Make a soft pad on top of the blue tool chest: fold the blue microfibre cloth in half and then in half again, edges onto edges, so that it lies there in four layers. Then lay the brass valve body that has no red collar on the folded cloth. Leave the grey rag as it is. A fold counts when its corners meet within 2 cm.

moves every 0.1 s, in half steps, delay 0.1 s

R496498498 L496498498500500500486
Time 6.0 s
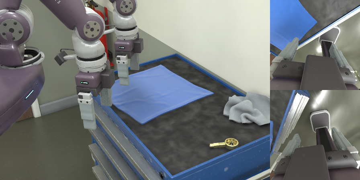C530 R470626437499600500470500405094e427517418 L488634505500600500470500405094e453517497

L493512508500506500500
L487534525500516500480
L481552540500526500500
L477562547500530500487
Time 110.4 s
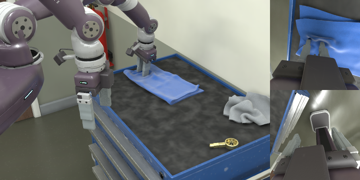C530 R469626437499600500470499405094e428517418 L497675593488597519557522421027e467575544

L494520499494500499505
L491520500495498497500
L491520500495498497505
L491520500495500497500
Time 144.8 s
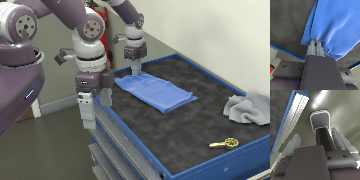C530 R470626437499600500470499405094e427516418 L491676590499600498442497418005e460572551

L494498494
hold
L496494498
L496490498
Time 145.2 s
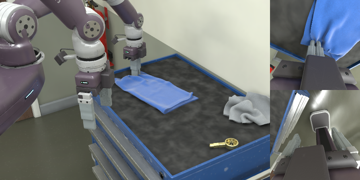C530 R470626437499600500470499405094e427516418 L490676590499600497442497418005e459571551

L496488495
L496486495
L496488495
hold
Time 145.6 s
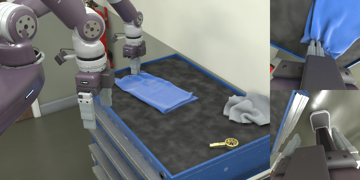C530 R470626437499600500470499405094e427516418 L490673589499600497442497418005e459569550

hold
hold
L503494506
L509490512
L513490514
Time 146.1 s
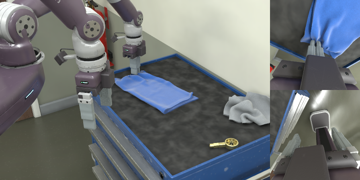C530 R470626437499600500470499405094e427516418 L490673589499600497442497418005e459569550

L515492515
L515494515
L511496513
hold
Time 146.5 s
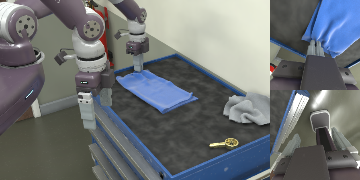C530 R470626437499600500470499405094e427516418 L494672593498600497442497418005e460573551

L500498500
hold
hold
L496498498500500500504
hold
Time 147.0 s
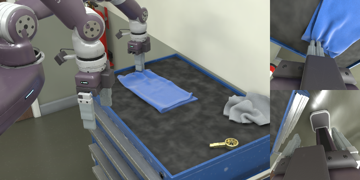C530 R470626437499600500470499405094e427516418 L495672594498600497442497418005e460574551

hold
hold
hold
hold
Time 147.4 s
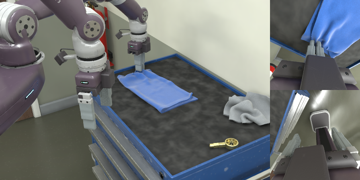C530 R470626437499600500470499405094e427516418 L494672594498600497442497418008e460574551

hold
hold
L498496499500500500495
hold
hold
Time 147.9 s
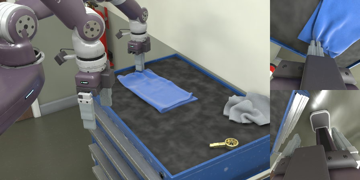C530 R470626437499600500470499405094e427516418 L495672594498600497442497418004e460575551

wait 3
L502498501501502498514
L511498506504508497503
L515498510506512497482
L518500512507514495500
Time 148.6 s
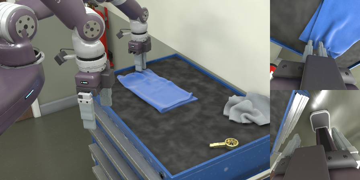C530 R470626437499600500470499405094e427516418 L496672595499600498440498420009e461575551

L521500511507514495500
L521502511507514495500
L518504512507514495500
L517504511506512494500
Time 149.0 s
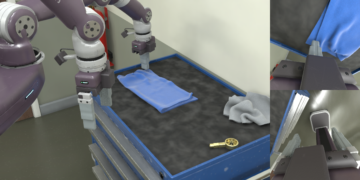C530 R470626437499600500470499405094e427516418 L501672598502600503432504427000e462579550

L511502508505510496500
hold
L498498499
hold
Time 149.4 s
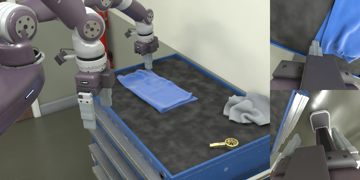C530 R470626437499600500470499405094e427516418 L504673600505600506427508432000e462582550

hold
L483490489497494501520
L471484482495488504534
L463484480492486507500
L462490482488488509500
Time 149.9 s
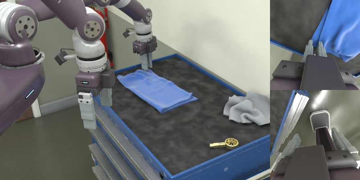C530 R470626437499600500470499405094e427516418 L501672598504600505430506429031e462577550

L474494488490492506500
L489498494
hold
hold
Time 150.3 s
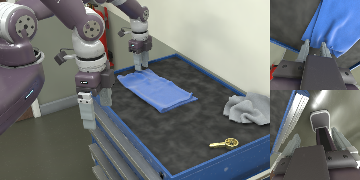C530 R470626437499600500470499405094e427516418 L496671596499600499435499424034e460576551

L499498497500500500492
L499502497499500502500
L498506499
L500508500499500502500
